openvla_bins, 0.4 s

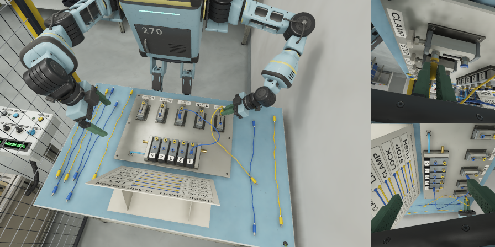R -265 -21 675, 36 45 82, -9 -86 51, 110. L 187 -58 1006, -71 26 65, -16 84 -51, 11. Base. Camera 911, 1 -51 -86

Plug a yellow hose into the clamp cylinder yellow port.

128 128 128 128 128 128 255 128 132 135 128 128 128 1 128 128 128
